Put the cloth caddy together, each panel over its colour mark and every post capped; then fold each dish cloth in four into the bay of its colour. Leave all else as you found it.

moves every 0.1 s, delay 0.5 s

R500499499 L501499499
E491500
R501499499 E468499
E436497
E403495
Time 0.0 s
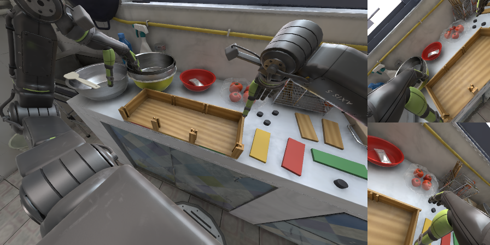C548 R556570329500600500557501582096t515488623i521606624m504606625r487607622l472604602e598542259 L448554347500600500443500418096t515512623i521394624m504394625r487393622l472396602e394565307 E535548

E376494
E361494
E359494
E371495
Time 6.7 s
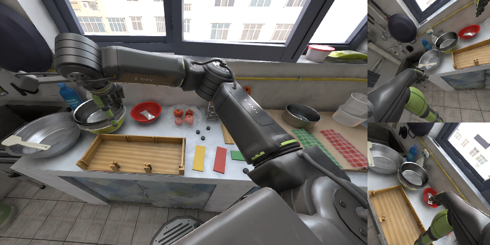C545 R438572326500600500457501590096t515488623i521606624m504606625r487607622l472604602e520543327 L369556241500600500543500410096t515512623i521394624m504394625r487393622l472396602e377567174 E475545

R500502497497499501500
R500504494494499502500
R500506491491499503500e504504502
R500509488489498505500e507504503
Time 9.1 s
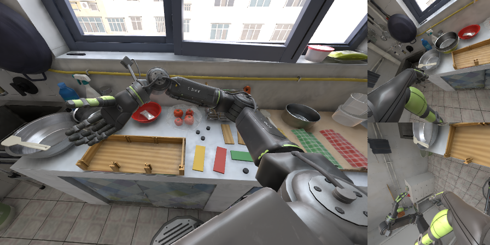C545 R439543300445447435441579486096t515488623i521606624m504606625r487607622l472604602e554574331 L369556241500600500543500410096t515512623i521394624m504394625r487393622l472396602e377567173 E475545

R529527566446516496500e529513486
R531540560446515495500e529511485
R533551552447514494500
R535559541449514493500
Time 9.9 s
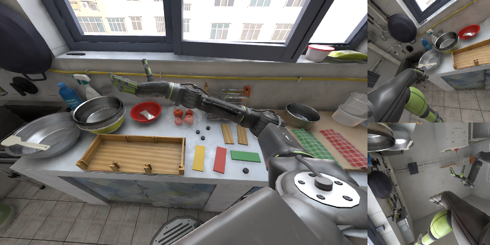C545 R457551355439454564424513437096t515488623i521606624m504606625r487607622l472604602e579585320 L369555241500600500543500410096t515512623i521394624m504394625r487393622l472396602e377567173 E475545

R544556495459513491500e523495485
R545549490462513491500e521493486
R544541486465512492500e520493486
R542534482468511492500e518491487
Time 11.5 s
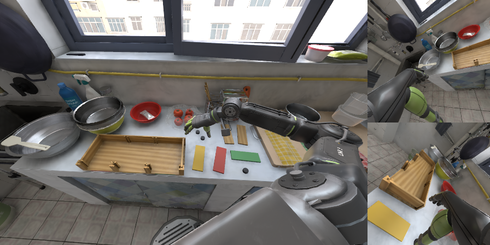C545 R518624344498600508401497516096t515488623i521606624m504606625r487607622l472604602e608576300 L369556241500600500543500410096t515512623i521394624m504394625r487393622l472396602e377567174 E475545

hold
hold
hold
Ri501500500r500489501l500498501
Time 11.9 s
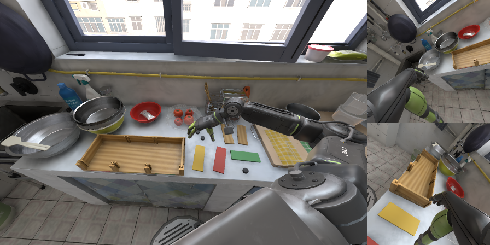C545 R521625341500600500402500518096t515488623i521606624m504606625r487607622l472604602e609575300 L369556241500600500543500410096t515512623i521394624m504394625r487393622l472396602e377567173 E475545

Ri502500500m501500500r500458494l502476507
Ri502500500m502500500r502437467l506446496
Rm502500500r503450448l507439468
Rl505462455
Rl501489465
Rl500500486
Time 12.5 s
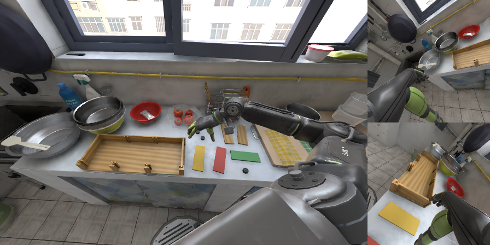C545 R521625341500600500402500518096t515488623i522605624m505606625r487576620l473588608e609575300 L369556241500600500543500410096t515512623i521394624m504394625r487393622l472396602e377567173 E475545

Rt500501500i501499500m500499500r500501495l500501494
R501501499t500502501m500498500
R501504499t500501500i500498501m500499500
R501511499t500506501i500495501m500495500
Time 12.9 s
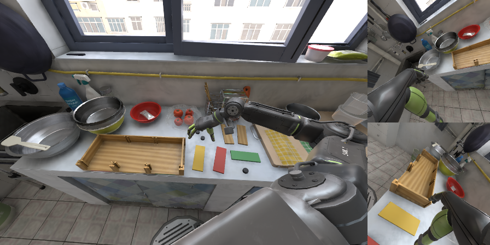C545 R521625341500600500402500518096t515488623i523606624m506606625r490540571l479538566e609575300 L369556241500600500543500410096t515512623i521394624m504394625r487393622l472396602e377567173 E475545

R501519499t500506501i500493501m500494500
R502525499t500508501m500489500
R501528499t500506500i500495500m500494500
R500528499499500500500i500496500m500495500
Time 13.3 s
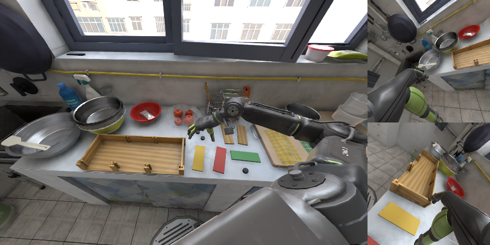C545 R521626341500600500402500518096t515489623i524605625m506605625r490540566l478539560e609575300 L369556241500600500543500410096t515512623i521394624m504394625r487393622l472396602e377567173 E475545

R501526500t500504500i500496500m500495500
R501523500t500504500i500496500
R500519500t500502500i500501500m501500500
R500513500t500510500i500496500m500496500r500500499l500501499
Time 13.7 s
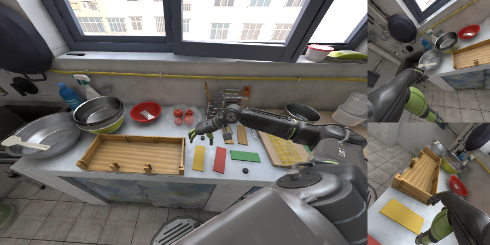C545 R521637340500600500402500518081t515499624i524595626m506595625r490540566l478539560e609578299 L369556241500600500543500410096t515512623i521394624m504394625r487393622l472396602e377567173 E475545

R501508500t500501500i500501500m500499500r500499500
R501504500t500509500i500496500m500495500r500500499
Rt500497500i500499500m500501500r500500501l501500501
Rr499500500
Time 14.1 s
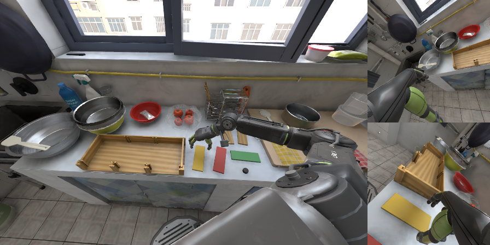C545 R521646340500600499402501518074t515502624i524592626m506591625r490540566l478539560e607583298 L369556241500600500543500410096t515512623i521394624m504394625r487393622l472396602e377567173 E475545

hold
hold
Rt500499500
Rr501500500
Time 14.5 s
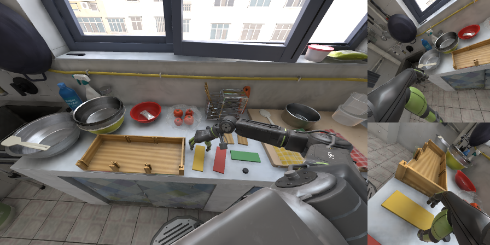C545 R521648340500600499402501518065t515509625i524590626m506588625r490540566l479539559e607584298 L369556241500600500543500410096t515512623i521394624m504394625r487393622l472396602e377567173 E475545

R501499500
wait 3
R501500500
R501501500
R501503500
R501504499
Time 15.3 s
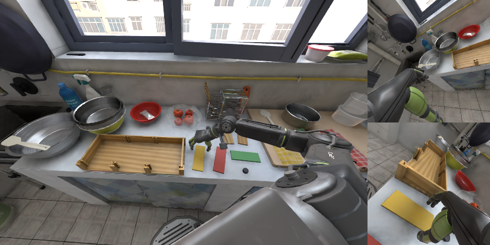C545 R522648340500600499402501518071t515504624i524590626m506590625r490540566l479539560e607584298 L369556241500600500543500410096t515512623i521394624m504394625r487393622l472396602e377567173 E475545

R501504500
R501504500
R500503500
R500502500
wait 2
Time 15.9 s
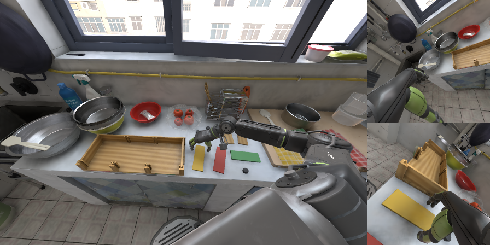C545 R522650340501600499402501518071t515504624i524590626m506590625r490540566l479539560e607585298 L369556241500600500543500410096t515512623i521394624m504394625r487393622l472396602e377567173 E475545

hold
R500501500
hold
R500502500
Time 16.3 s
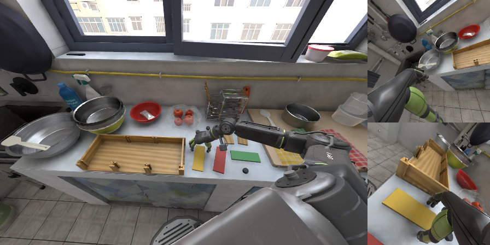C545 R522651340500600499402501518071t515504624i524590626m506590625r490540566l479539560e606585298 L369556241500600500543500410096t515512623i521394624m504394625r487393622l472396602e377567173 E475545

R501502500
hold
hold
hold
R500501500
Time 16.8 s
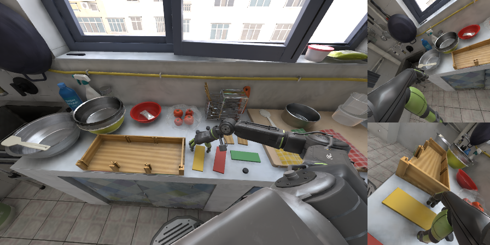C545 R522652340500600499402501518071t515504624i524590626m506590625r490540566l479539560e606586298 L369556241500600500543500410096t515512623i521394624m504394625r487393622l472396602e377567173 E475545

R500502499
hold
hold
hold
Rt500504500i500496500m500495500
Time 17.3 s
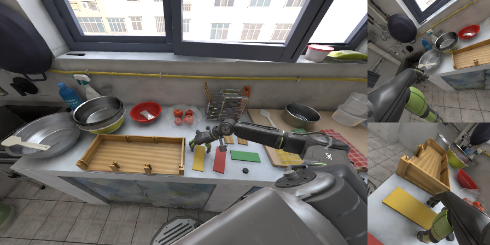C545 R522653341500600499402501518071t515504624i524590626m506590625r490540566l479539560e606586298 L369556241500600500543500410096t515512623i521394624m504394625r487393622l472396602e377567173 E475545

hold
R501501500500500499500t500504500i500496500
Rt500504500i500496500m500495501
Rt500504500i500496500
Rt500504500i500496500m500495500
Rt500504500i500496500m500495500
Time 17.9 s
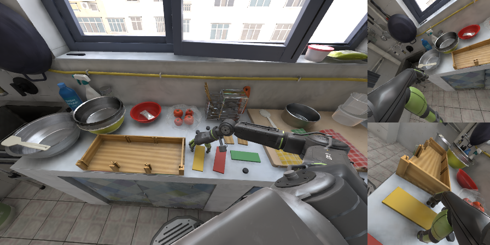C545 R522653340500600500402500518065t515507625i524587626m506586625r490540566l479539560e606586298 L369556241500600500543500410096t515512623i521394624m504394625r487393622l472396602e377567174 E475545

Rt500504500i500495500m500495500
Rt500504500m500495500
Rt500499500i500499500m500495500
R501500500t500500499m501500500
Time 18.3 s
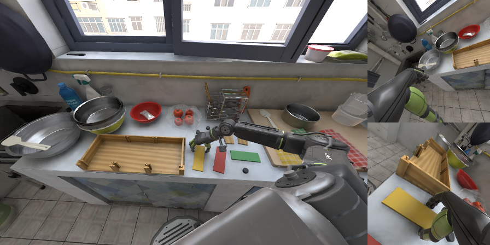C545 R522653341500600500402500518057t515511625i524583626m506583625r490540566l479539560e606586298 L369556241500600500543500410096t515512623i521394624m504394625r487393622l472396602e377567174 E475545

R502499499t500508499i499496499m500497499r500500499l500500499
R501495499t501517498i499492499m500494499r500500497l500500497
R500490499t501521497i499490499m500491498
R500485500m500491498r500500497l501500497
R500482501t501521497i499488499m500489498r500500497l501500498
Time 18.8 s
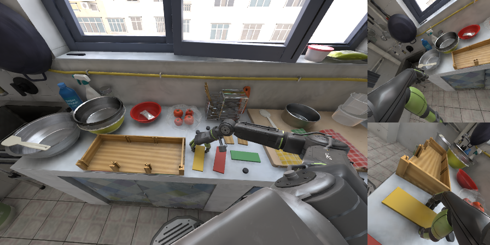C545 R522653341501600500402501518054t515512624i524581626m506580625r490540566l479539560e606586298 L369556241500600500543500410096t515512623i521394624m504394625r487393622l472396602e377567174 E475545

R500482501l501500498
R500485500r500500497l500500498
R500488500i500490498m499490498l500500498
R500491500r499500497l500500498
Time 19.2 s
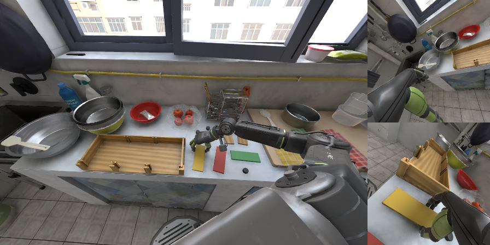C545 R522649340501600499402501518050t515515624i523580625m506580625r491540563l479539557e607584298 L369556241500600500543500410096t515512623i521394624m504394625r487393622l472396602e377567173 E475545

R500494500
Ri499490499m500491498r500501498l500501498
hold
hold
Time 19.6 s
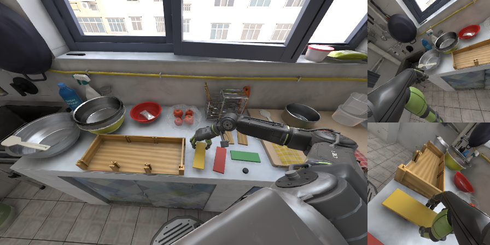C545 R522643340501600500402501519050t515514624i524579626m506579625r491540560l479540554e608582298 L369556241500600500543500410096t515512623i521394624m504394625r487393622l472396602e377567173 E475545

Rr499501499l500501499
Li501500500r500508501l500501501
Li502500500m501500500r500538496l502520507
Rr500502499 Lm502500500r502563471l505552498
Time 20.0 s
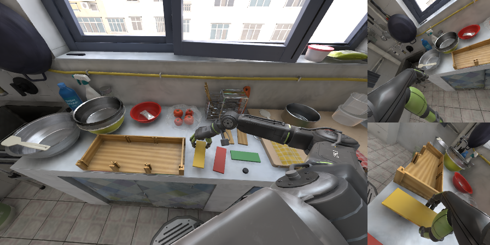C545 R522642340501600500402501518050t515514624i524579625m506579625r490540557l479540552e608581299 L369556241500600500543500410096t515512623i521394624m504394625r487393622l472396602e377567173 E475545

Li502500500r502553451l507562471
Lr502525452l505540452
Ll502513464
Lr501500491l500500483
hold
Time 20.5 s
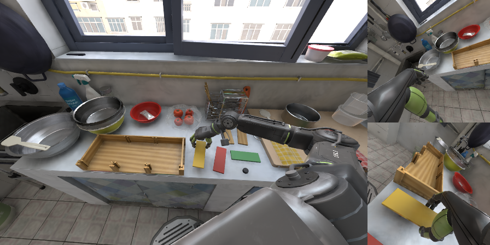C545 R522642340501600500402501518050t515514624i524579625m506579625r490541557l478541551e608581299 L369556241500600500543500410096t515512623i523395624m505394625r487420621l473409608e377567173 E475545

Lr500500499l500499497
L500501500500500499500
L499502501501499498500
L498504502501499497500
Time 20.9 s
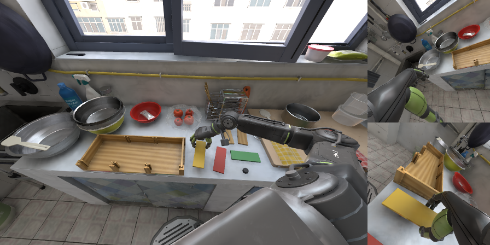C545 R522642340501600500402501518050t515514624i524579625m506579625r490543556l478541551e608581299 L369556241500600500543500410096t515512623i524395624m506394625r490460567l478462563e377567173 E475545

L498506503501498496500e500508502
L497509505501498494500l501500500e499510506
L497511507502498492500e500512505
L497513509502498491500e500513506
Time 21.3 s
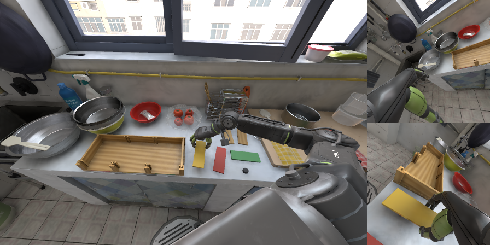C545 R522642340501600500402501518050t515514624i524579625m506579625r490543556l478541551e608581299 L369556241501600500543499410096t515512623i524395624m506394625r490460567l478461560e377567173 E475545

L497514511502498491500e500515508
L498516514503497490500e500516511
L499517517503497489500e501519510
R501500500 L501519520502498488500e500518514
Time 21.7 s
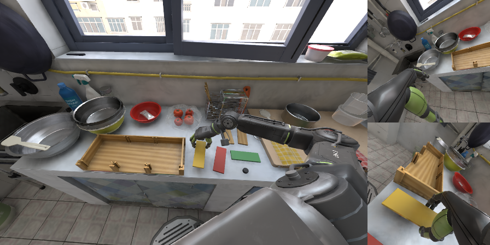C545 R522642340501600500402501518050t515514624i524579625m506579625r490543556l478541551e608581299 L368560243511599503545497411096t515512623i524395624m506394625r490460567l479461560e377571175 E475545

L503520524502499487500e500518518
L506521528502500486500e500519522
L509520532501501487500e500518525
L512519536501501487500e500517528
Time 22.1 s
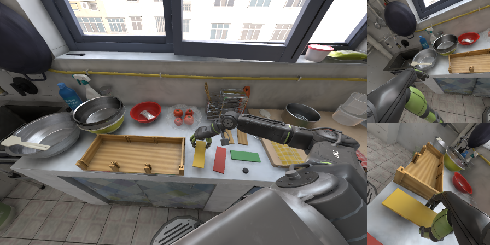C545 R522642340501600500402501518050t515514624i524579625m506579625r490543556l478541551e608581299 L367566248523597506548494412096t515512623i524395624m506394625r490460567l479461560e377578179 E475545

L516518540500502488500e500515531
L521517542499503488500e501513534
L526514544499504489500e502510536
L530512546498504491500e502507539
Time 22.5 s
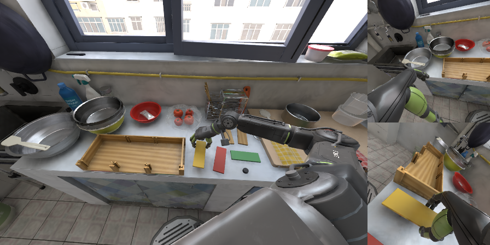C545 R522642340501600500402501518050t515514624i524579625m506579625r490543556l478541551e608581298 L370575260542590509546487412096t515512623i524395624m506394625r490460567l479461560e377585188 E475545

L534509547497505493500e502503541
L537506546497506495500e503498542
Rt502521496 L540504545496506497500e504494542
L543503543495506498500e505491542
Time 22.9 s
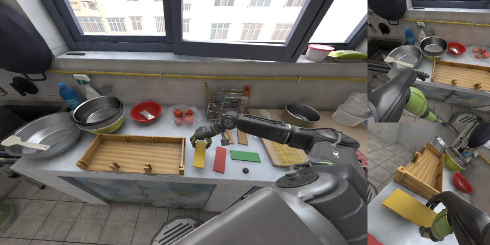C545 R522642340501600500402501518050t515514624i524579625m506579625r490543556l478541551e608581298 L378583277559581505539477411096t515512623i524395624m506394625r490460567l479461560e377591203 E475545

L544502540495506500500e506487541
L544500537496506503500e507483540
L543499533496505506500e508480538
L541500530496504507500e509477537
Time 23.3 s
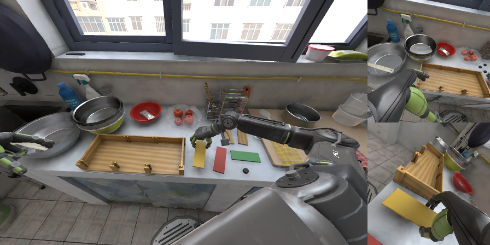C545 R522642340501600500402501518050t515514624i524579625m506579625r490543556l478541551e608581298 L392587297566575496529469409096t515512623i524395624m506394625r490460567l479461560e378590221 E475545

L538500526496504509500e510475534
L534500523496503510500e511473531
L530500520497502511500e512473528
L525500517498501512500e512471525
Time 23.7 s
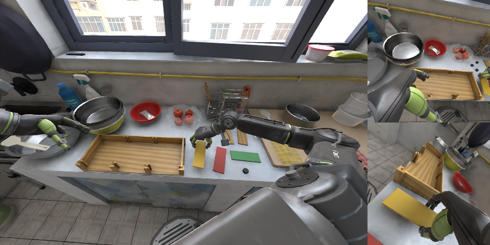C545 R522642340501600500402501518050t516514624i524579625m506579625r490543556l478541551e608581298 L411588314564575483521462410096t515512623i524395624m506394625r490460567l479461560e381583238 E475545

L520500515498500512500e512472521
L516500513499500512500e512474518
L512500511500500512500e512475516
L508499510500499512500e512477514
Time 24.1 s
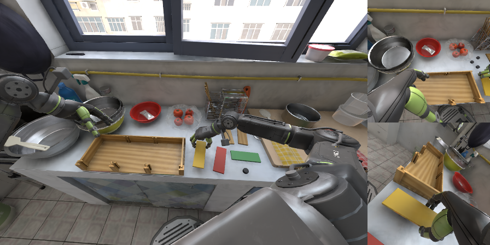C545 R522642340501600499402501518050t516515624i524579625m506579625r490543556l478541551e608581298 L426588326552582474521459412096t515512623i524395624m506394625r490460567l479461560e385571252 E475545

L505498508501498511500e511478511
L503498507501498510500e510480509
L501497506501499509500e510483508
L501497505501499507500e509486507
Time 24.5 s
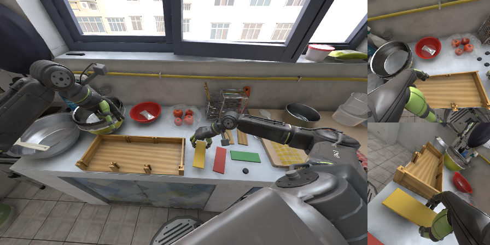C545 R522642340501600499402501518050t516515624i524579625m506579625r490543556l478541551e608581298 L434589332536589471528461412096t515512623i524395624m506394625r490460567l479461560e390560260 E475545

L500499503501499506500e507490505
L499497502501499504500
hold
L499498499500500501500
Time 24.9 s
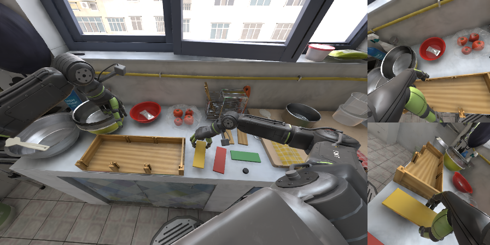C545 R522642340501600500402501518050t516515624i524579625m506579625r490543556l478541551e608581298 L436589337521594473536467413096t515512623i524395624m506394625r490460567l479461560e395551264 E475545

hold
hold
hold
hold
